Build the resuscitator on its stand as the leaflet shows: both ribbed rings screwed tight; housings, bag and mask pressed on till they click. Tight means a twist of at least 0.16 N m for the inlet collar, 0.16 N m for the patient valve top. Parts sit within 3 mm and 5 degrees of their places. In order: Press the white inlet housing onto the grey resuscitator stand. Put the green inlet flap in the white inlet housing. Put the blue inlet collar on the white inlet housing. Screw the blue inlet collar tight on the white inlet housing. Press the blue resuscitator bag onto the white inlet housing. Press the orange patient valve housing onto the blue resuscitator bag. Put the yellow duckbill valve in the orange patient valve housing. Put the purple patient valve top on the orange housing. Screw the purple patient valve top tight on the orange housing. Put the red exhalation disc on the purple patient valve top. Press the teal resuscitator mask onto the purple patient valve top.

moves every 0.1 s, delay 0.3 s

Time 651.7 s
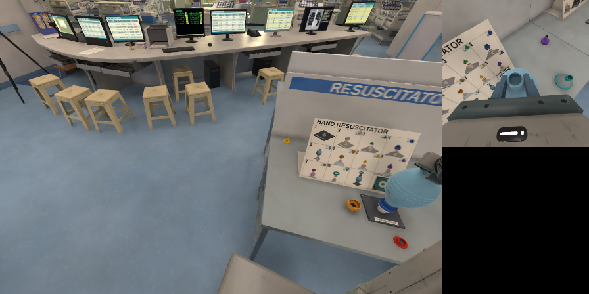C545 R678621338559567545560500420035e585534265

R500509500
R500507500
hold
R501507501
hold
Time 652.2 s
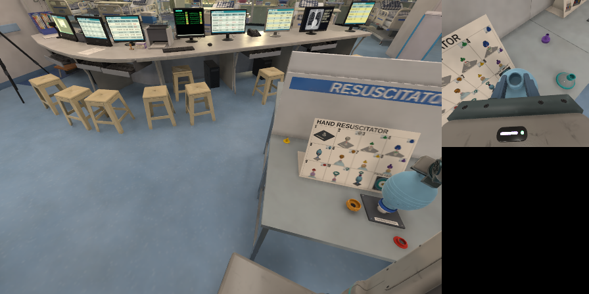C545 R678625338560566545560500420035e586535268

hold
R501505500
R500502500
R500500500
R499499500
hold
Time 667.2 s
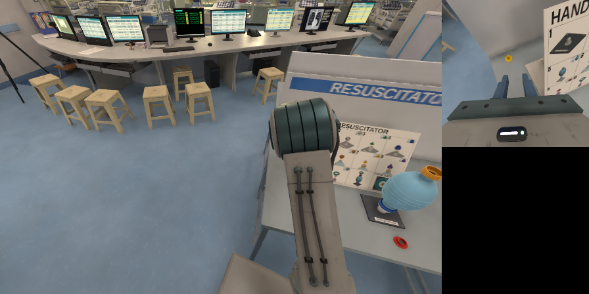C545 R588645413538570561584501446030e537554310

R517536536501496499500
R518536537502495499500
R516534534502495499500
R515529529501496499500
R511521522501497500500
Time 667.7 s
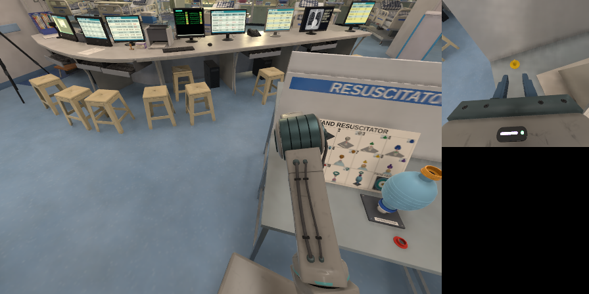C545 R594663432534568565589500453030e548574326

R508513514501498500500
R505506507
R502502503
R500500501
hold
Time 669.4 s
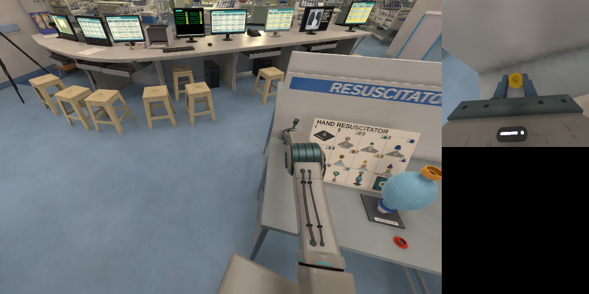C545 R604683451531567567591500458030e564604335

hold
R500500500500500500470
hold
hold
hold
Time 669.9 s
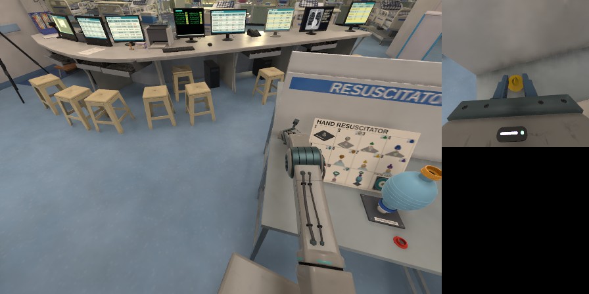C545 R604683451531567567591500458028e564605335

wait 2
R499490499
R497479497
R491467489500501500500
R485463479500503500500
R479458473500504500500
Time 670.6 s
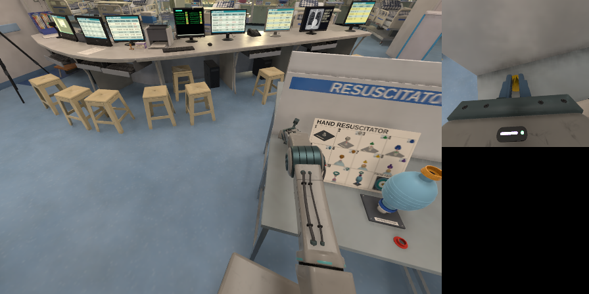C545 R603679451531567567591500458013e564601334

R478458471499504500500
R479458471499504500500
R480458471499504500500
R479458472500504500500
R479458472500504500500
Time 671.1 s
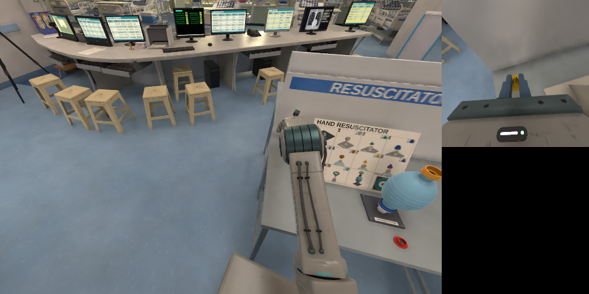C545 R593656436536567565588500452013e549575326

R479458472499504500500
R479458471499504500500
R479458471499504500500
R479458472500504500500
R482459472500504500500
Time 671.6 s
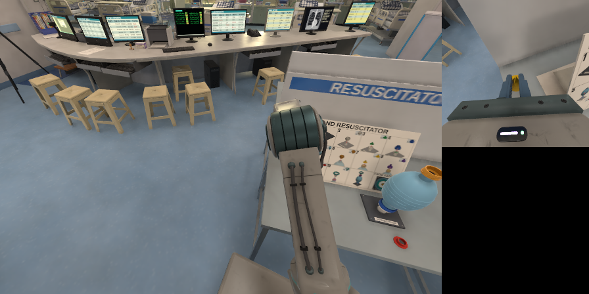C545 R584636423539567563585500447013e535556312

R487462472500504500500
R494467472499504500500
R502472472499503500500
R512478471500503500500
R520483471500504500500
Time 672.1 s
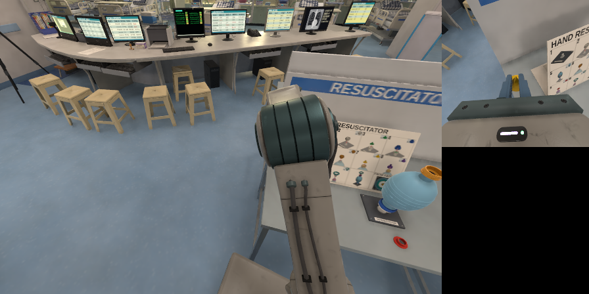C545 R576616408543567560581501441013e527543294

R529489471500504500500
R536494471499504500500
R543497471499504500500
R546499471500504500500
R547500471500504500500
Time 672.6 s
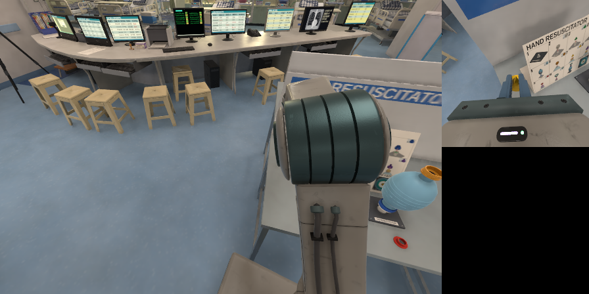C545 R588607393547567557577500436013e532535283

R547500471500504500500
R547500471500503500500
R547500470500503500500
R547499470500504500500
R547500471500504500500
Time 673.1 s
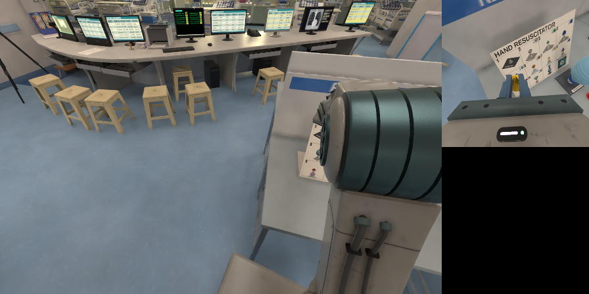C545 R612607378551567554573500431013e542531277

R547499472500504499500
R547499470500504499500
R546499470500503500500
R547499470500503500500
R548499471500504500500
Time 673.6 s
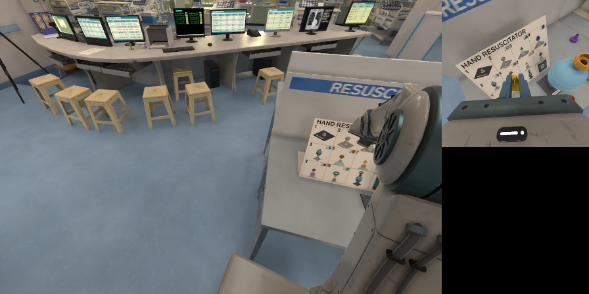C545 R637607363555567550568500426013e554529272

R547499471500504500500
R547499471500504500500
R547500471500503500500
R541500474500503499500
R534499478500503499500
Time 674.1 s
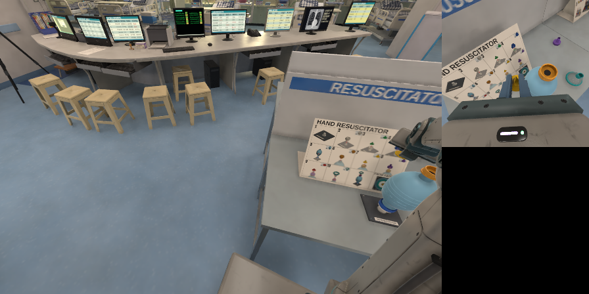C545 R662607347557567547563500422013e567529268

R523499485
R515500490500501500500
R508500495
hold
R500500500
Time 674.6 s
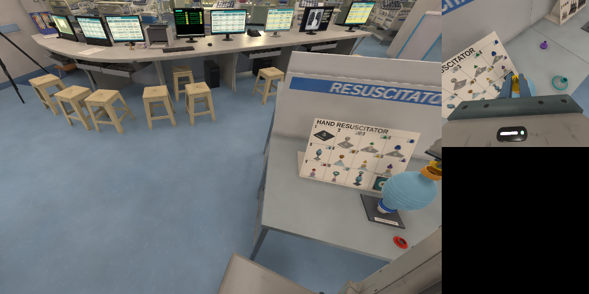C545 R677607338559567544560500420013e576531265

hold
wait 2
R500505500501500501500
R500510501501500502500
R501513501501500503500
R500513501
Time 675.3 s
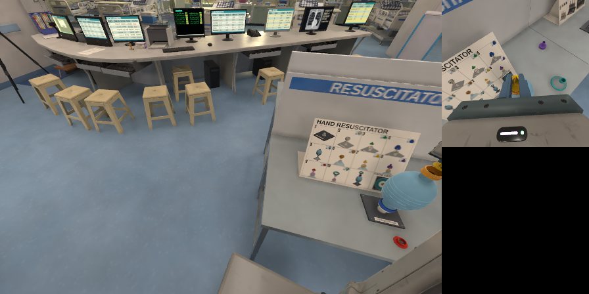C545 R678608337559567545560501420013e577531265

R500510500
R500506500
hold
hold
hold
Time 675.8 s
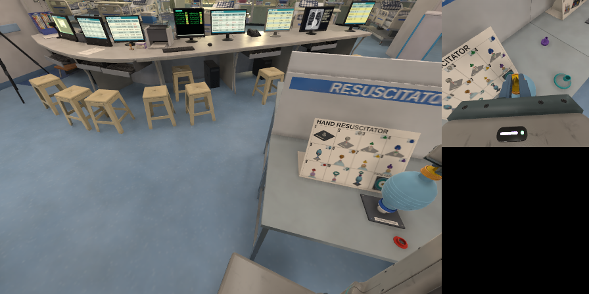C545 R678613338557568545560503420013e580532265

R500504500
R500507500
R500507500
R500505500
hold
hold
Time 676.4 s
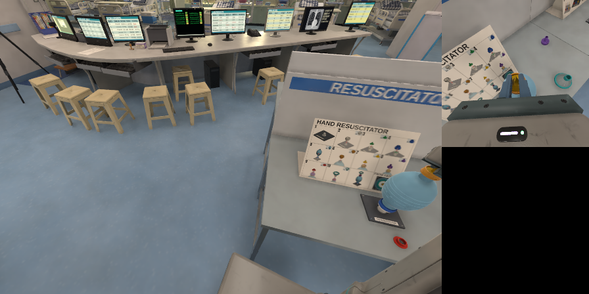C545 R678615338557568545560503420013e581533265

hold
R500501500500500500514
R500501500500500500504
hold
hold
R498497498
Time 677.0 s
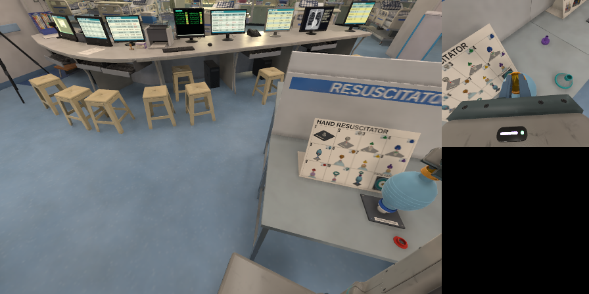C545 R678616338558568545560503420025e582533265

R494492496
R488487492
R482484489500499500500
R476491495500498500500
R470508507500495500500
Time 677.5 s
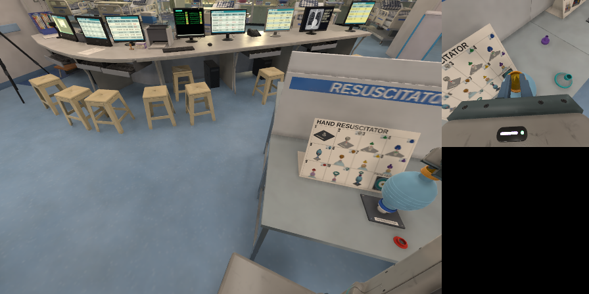C545 R677615336557568545560503420017e579531263

R466523519499493501500
R465530523499492500500
R464530525500492500500
R466530523500492500500
R472525519500493500500
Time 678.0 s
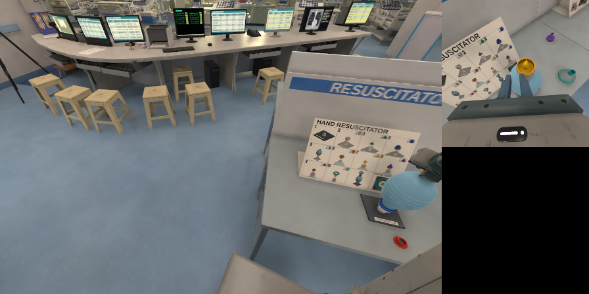C545 R662617339554569549566503425017e574529261

R480517514500495500500
R488509508
hold
hold
hold
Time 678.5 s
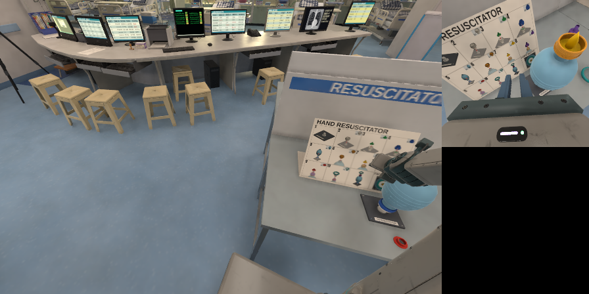C545 R648629349548568555574502433017e577531265

hold
hold
R500500500 B495500496
B485500489
B473500480
B463501472
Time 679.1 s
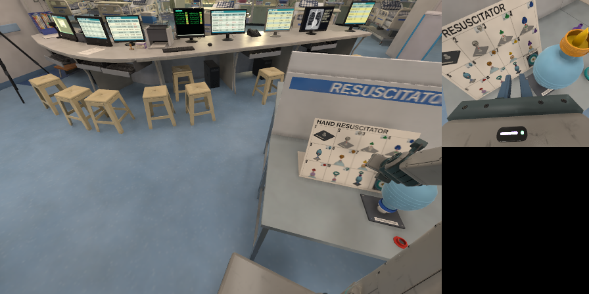C545 R647630349548569555574502433017e576531265

R500499499 B454502465
R501500499 B446502460
B439502457
B434503453
B431503449
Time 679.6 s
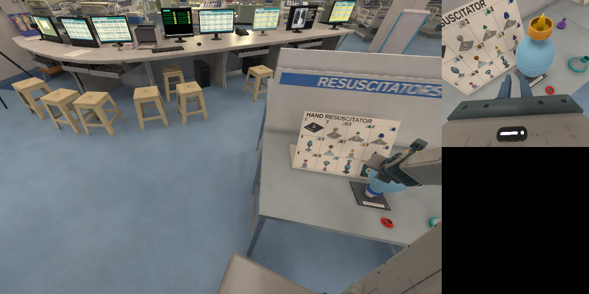C545 R647630349548569555574502433017e576531262

B430503450
B430503451
B432503452
B437503455
B443502460
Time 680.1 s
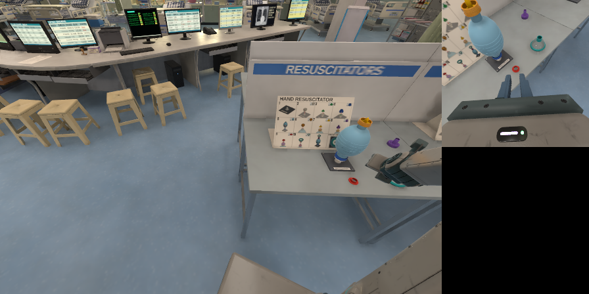C545 R647630349548568555574503433017e576531261

B451502465
B460502472
B470501479
B480501488
R499500502 B491501495
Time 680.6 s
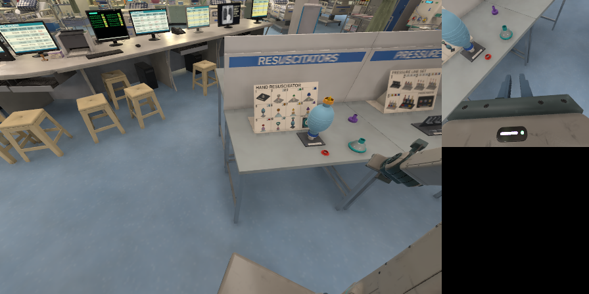C545 R647630349548568555574503433017e577531263

B500501493
B506501485
B510500469
R501500499 B514500455
B518500443
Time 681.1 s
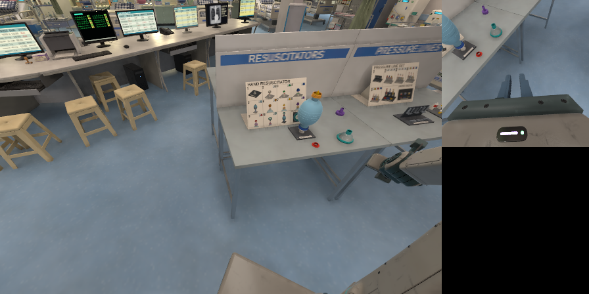C545 R647630349548568555574503433017e577531265

R501501500 B521499435
R501500499 B523499426
B525498420
R501500499 B526498417
B527498416
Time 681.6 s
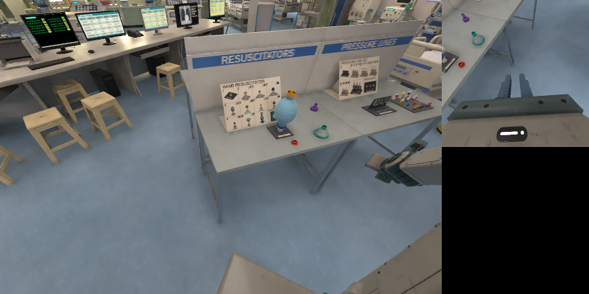C545 R647630349548568555574502433017e578531265

B527498418
B526498420
B524498425
B521498434
B518499444
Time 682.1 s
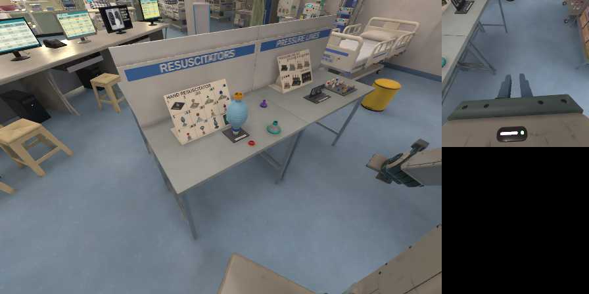C545 R648630349548568555574502433017e579531265

R499500500 B514499456
R499500501 B510499469
B506499482
R499499500 B504499494
R498499500 B507499501
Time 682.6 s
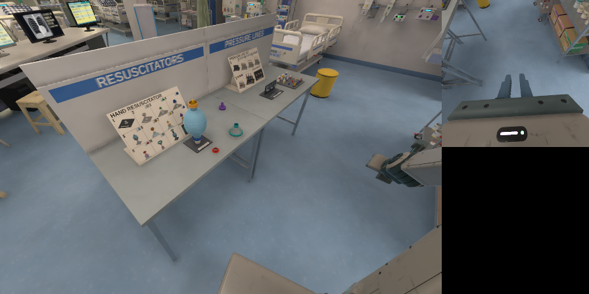C545 R647630349548568555574503433017e577531265

B515500502
B525500502
B534500501
B542500500
B550500500
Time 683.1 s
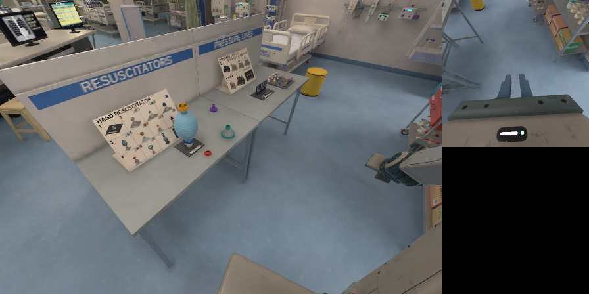C545 R647630349548568555574503433017e577531267

B557500500
B562500500
B566500500
B569500500
B572500500
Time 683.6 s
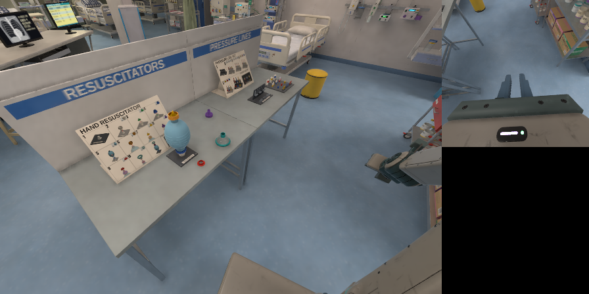C545 R647630349548568555574503433017e578531268

B573500500
B573500500
B571500500
B568500500
B563500500
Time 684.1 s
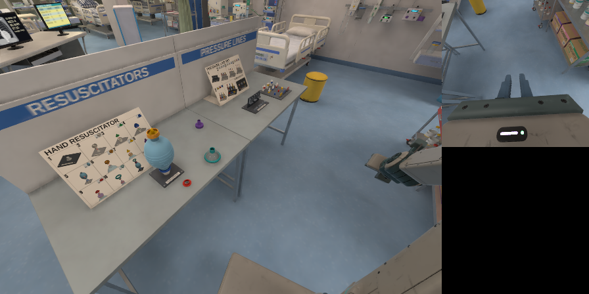C545 R647630349548568555574503433017e578531269

B558499500
B552499500
B545500500
B537500502
B529500501
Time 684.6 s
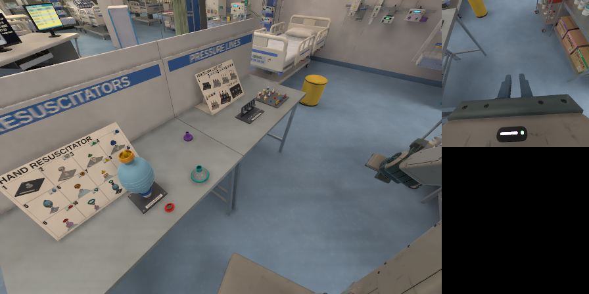C545 R647630349548568555574502433017e578531267

B520500500
B510500500
B503500502
B502500508
B505500517
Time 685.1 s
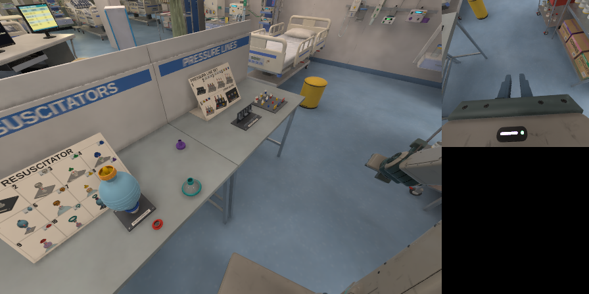C545 R647630349548569555574502433017e576531265

B509500528
B512500538
R499500501 B515500547
R499500501500499500500 B518500555
B520501562
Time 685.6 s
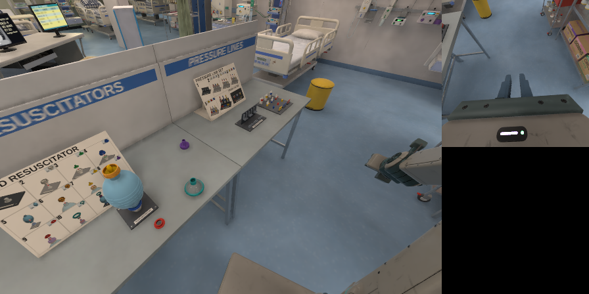C545 R647630349548568555574503433017e576531266

B522501569
R499500501 B523501575
B525502579
B526502584
B527502586
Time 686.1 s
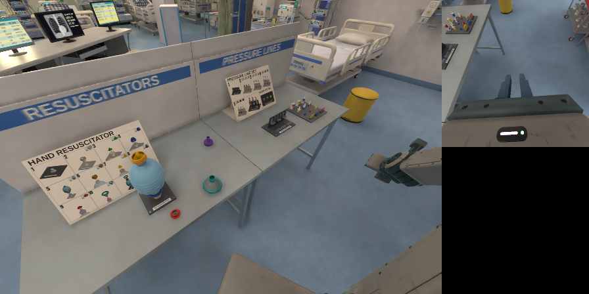C545 R647630349547568556575503433017e576531267

B528502587
R499500500 B528502589
B528502589
B527503587
B527502583
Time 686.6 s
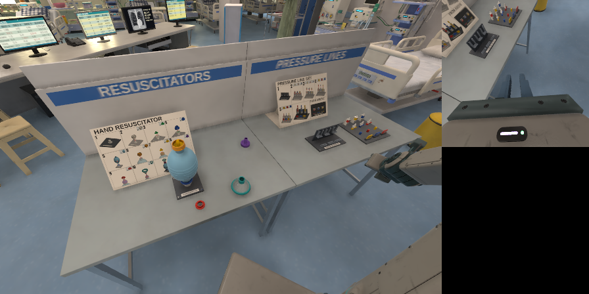C545 R647630350547568556575503433017e576531267

B525502579
B524502573
B522502569
B520502561
R501500499 B517502553
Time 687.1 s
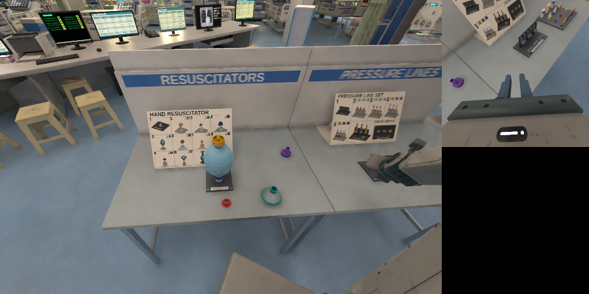C545 R646630349547568556575503433017e576531267

B514501544
B512501535
B509501527
R501500500 B506501518
R501499499 B503501508
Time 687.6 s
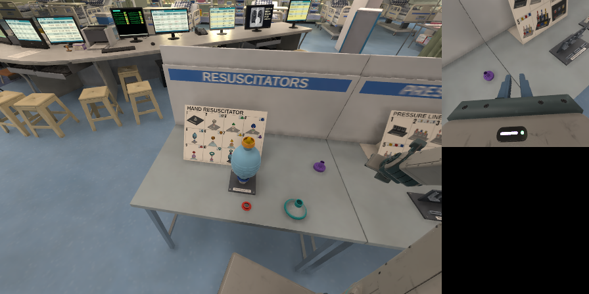C545 R647630349547568556575503433017e577531266

hold
hold
R500500500
hold
R500500500500501500500
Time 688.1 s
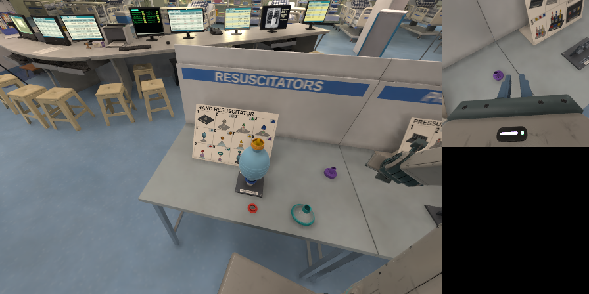C545 R647630349547568556575503433017e577531265

R500500500
hold
hold
R498502503498498500540 B500500500
R495505508494495499540
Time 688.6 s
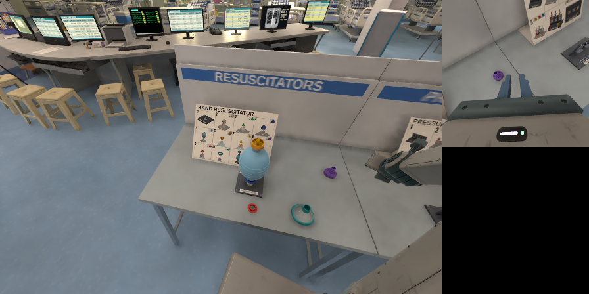C545 R647630349548568555574503433017e577531265

R491511516489491499540
R487515523485487499521
R483520529481482499500
R482523533478478498500
R484526533477474498500
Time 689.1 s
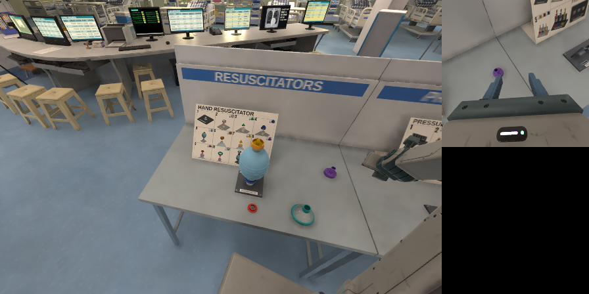C545 R644633354543574552580495440071e575533273

R487528532477472499500
R493530528478470500500
R498532527479469500500
R504534525481469502500
R508536523482469503500
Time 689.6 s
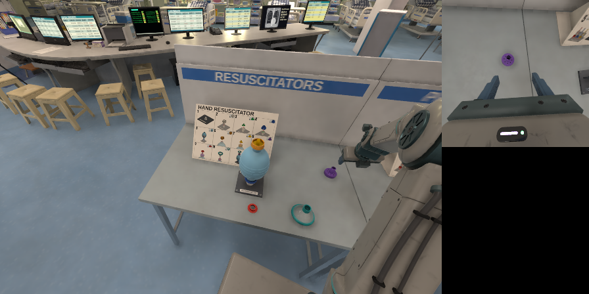C545 R636646370526590534596477487072e580544292

R510536520484470505500
R510534518486473505500
R509528515489478505500
R507522512492482505500
R505515508495488504500
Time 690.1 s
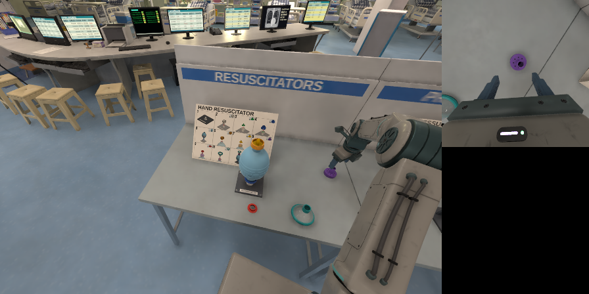C545 R639664382508599511588488547072e596569308

R504509504497494502500
R501504502
R500501501500499500500
hold
hold
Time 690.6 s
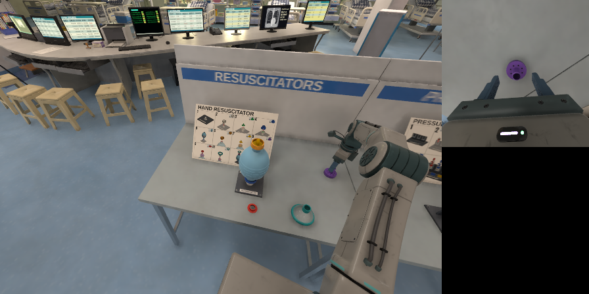C545 R642674387500600500574500567072e601585314

hold
R500505500
R501512500
R502521500
R503526500
R502525499
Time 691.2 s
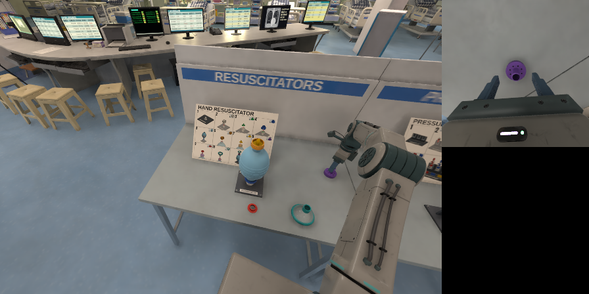C545 R642675387500600500574500567072e602586314

R501520499
R500514500
R500509500
R500504500
hold
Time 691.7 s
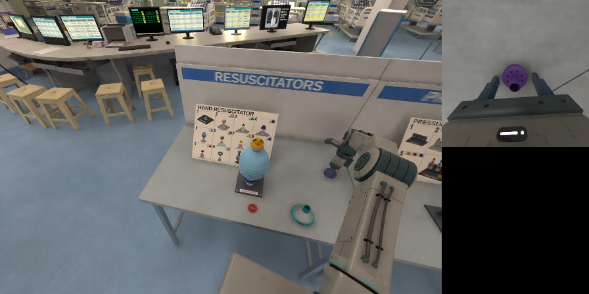C545 R643686387500600500574500567072e603592316

hold
R500500500500500500472
hold
hold
hold
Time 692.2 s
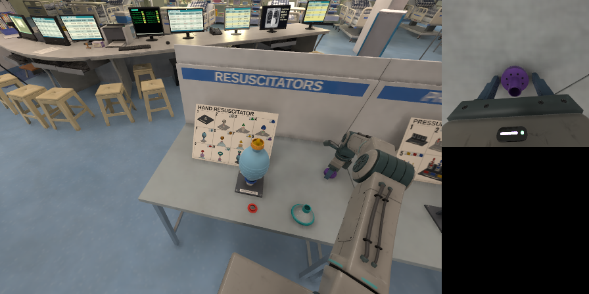C545 R643688387500600500574500567071e603593316

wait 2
R498491500
R495480500500499500500
R482471500500495500500
R469467500500491500500
R460465500499487500500
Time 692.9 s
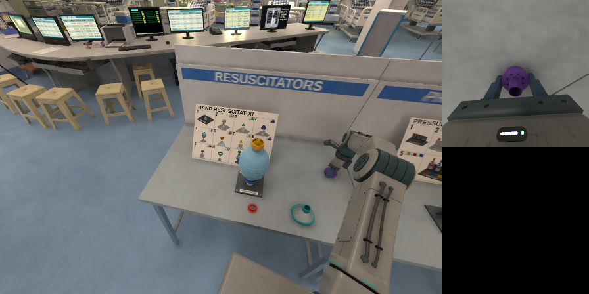C545 R642684387500600500574500568055e602590315

R457465499499484500500
R457466499499481500500
R457465499500478500500
R457465499500476500500
R457466500500476500500
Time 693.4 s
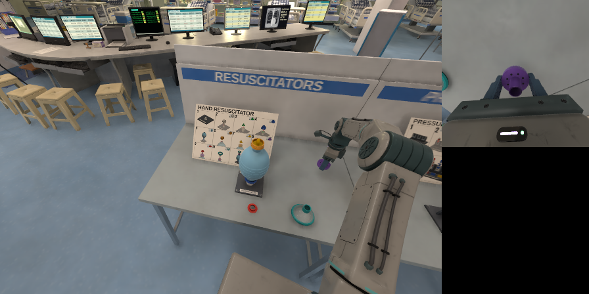C545 R623667386500600500555500584055e593571311

R457466500500476500500
R458466500499476500500
R458465499499476500500
R458466499500476501500
R457466500500475501500
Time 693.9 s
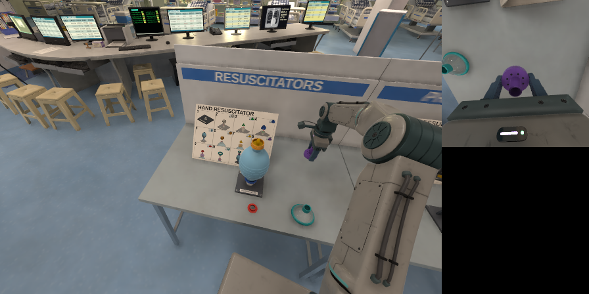C545 R600649386501600500514500599055e584557305

R457465500500475500500
R457466500500476500500
R457466499500476500500
R458466500499476500500
R458466500499476500500
